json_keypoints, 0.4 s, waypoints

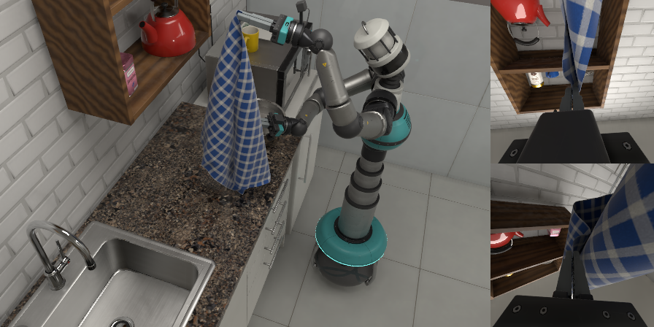R 446 355 1236, 68 61 41, -56 79 -24, 2. L 439 415 1655, 98 6 18, -5 100 -7, 2. Camera 8 1523 2241, 25 -67 -70, -93 -36 0
{"right": {"points": [364.2, 282.1, 1187.1, 452.2, 346.2, 1238.6, 440.0, 363.5, 1233.4]}, "left": {"points": [321.3, 408.0, 1633.3, 438.4, 426.4, 1654.7, 439.5, 404.6, 1656.1]}}

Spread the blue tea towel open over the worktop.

{"right": {"points": [346.4, 232.7, 1268.9, 425.5, 308.3, 1319.2, 413.2, 322.8, 1312.8]}, "left": {"points": [308.7, 443.6, 1636.5, 424.3, 471.5, 1655.2, 426.3, 452.4, 1660.7]}}
